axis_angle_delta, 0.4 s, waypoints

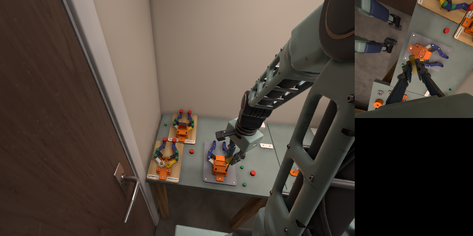R 363 -14 954, 1 0 -100, 80 60 0, 14. Base. Camera -2 146 1536, 68 10 -73, 14 -99 0

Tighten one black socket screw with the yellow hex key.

position: 0.0 0.0 -0.2; rotation: 0.00 0.01 -1.00 7.8; gripper: 0.0
base: 0.0 0.0 0.0
